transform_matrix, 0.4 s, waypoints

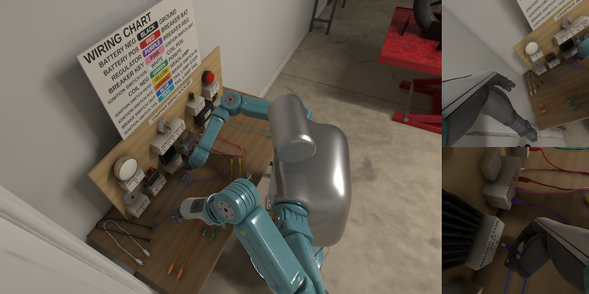R 602 -51 852, 69 34 -64, -23 -73 -64, 2, tips 19 33 108, 19 54 110, 7 44 64. L 329 341 1283, 0 0 -100, -100 0 0, 96, tips 15 12 123, 21 -106 124, 4 -106 125. Base. Camera 171 576 1927, 20 -59 -78, -97 -25 -6
right matrix: 0.686 -0.233 0.689 0.602 -0.592 -0.730 0.343 -0.051 0.423 -0.643 -0.638 0.852; gripper: 0.002; thumb: 0.019 0.033 0.108; index: 0.019 0.054 0.110; middle: 0.007 0.044 0.064
left matrix: 0.000 -1.000 0.000 0.329 -1.000 0.000 0.000 0.341 0.000 0.000 -1.000 1.283; gripper: 0.096; thumb: 0.015 0.012 0.123; index: 0.021 -0.106 0.124; middle: 0.004 -0.106 0.125
base: 0.000 0.000 0.000

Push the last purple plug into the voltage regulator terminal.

right matrix: 0.752 -0.179 0.634 0.604 -0.525 -0.745 0.412 -0.056 0.398 -0.643 -0.654 0.854; gripper: 0.000; thumb: 0.019 0.036 0.105; index: 0.020 0.047 0.105; middle: 0.007 0.045 0.065
